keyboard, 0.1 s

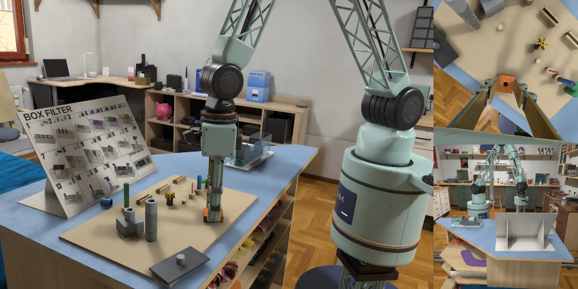R 15 424 816, 0 100 0, -7 0 100, 46. Base. Camera 465, 2 29 96, 100 -6 0

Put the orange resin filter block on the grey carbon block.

> r8 x12
